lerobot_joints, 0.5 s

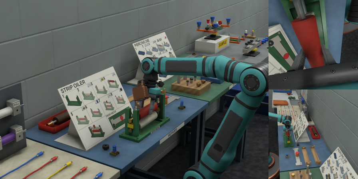R joints 24 -27 128 12 81 -101, 362 -82 914, 6 20 -98, -97 26 0, 43. Base. Camera -169 1783 1724, 28 -90 -34, -95 -30 0
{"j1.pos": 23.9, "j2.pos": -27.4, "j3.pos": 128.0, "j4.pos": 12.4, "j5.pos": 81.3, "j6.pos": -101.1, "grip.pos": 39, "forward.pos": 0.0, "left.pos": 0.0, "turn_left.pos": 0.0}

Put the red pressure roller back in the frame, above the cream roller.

{"j1.pos": 24.1, "j2.pos": -27.3, "j3.pos": 128.4, "j4.pos": 12.6, "j5.pos": 81.1, "j6.pos": -101.3, "grip.pos": 53, "forward.pos": 0.0, "left.pos": 0.0, "turn_left.pos": 0.0}
